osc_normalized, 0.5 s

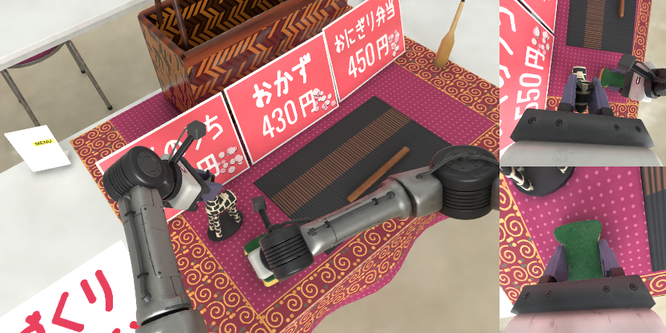R 547 186 729, 41 -4 -91, -11 -99 0, 50. L 675 222 880, -1 -64 -77, -100 1 0, 22. Camera 253 377 1509, 52 -31 -80, -60 -80 -8

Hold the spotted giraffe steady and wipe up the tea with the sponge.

[0.024, -0.214, 0.001, 0.000, 0.000, -0.001, -0.04, 0.000, 0.001, 0.000, 0.000, 0.000, -0.001, 0.56]
